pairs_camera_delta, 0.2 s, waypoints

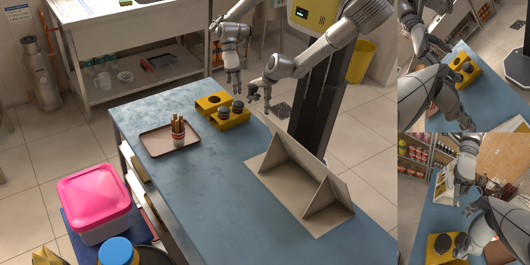R 165 -209 1551, 12 79 60, 0 60 -80, 84, tips 10 1 134, 25 101 136, 7 101 136, -11 43 71. L 246 -110 1450, -3 88 47, 50 42 -76, 73, tips 9 10 133, 16 -111 135, 7 -47 80, -11 -44 71. Base. Camera 1055, 0 -75 -66

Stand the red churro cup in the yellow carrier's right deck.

R: position x=-88 y=+20 z=-35 rotation rx=-3.5 ry=+17.3 rz=+3.7 grip=+1 thumb thumb_x=+0 thumb_y=+0 thumb_z=+0 index index_x=+0 index_y=+0 index_z=+0 middle middle_x=+0 middle_y=+0 middle_z=+0 ring ring_x=+0 ring_y=+1 ring_z=+0 | L: position x=-1 y=+1 z=+0 rotation rx=+0.0 ry=+0.1 rz=-0.1 grip=-1 thumb thumb_x=+0 thumb_y=-1 thumb_z=+0 index index_x=+0 index_y=-1 index_z=+0 middle middle_x=+0 middle_y=+0 middle_z=+0 ring ring_x=+0 ring_y=+0 ring_z=-1 | base forward=+0 left=+0 turn_left=+0.0
